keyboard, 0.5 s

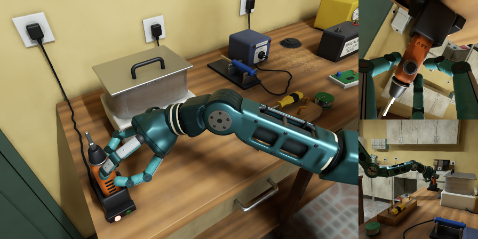R -157 363 278, -78 46 -43, 50 2 -87, 40, tips 0 -42 153, 18 11 149, -18 10 150. Camera 474, -5 65 76, 100 7 0

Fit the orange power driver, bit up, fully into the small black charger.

> z38 thumb 0 -6 0 index 21 12 3 middle -22 12 2
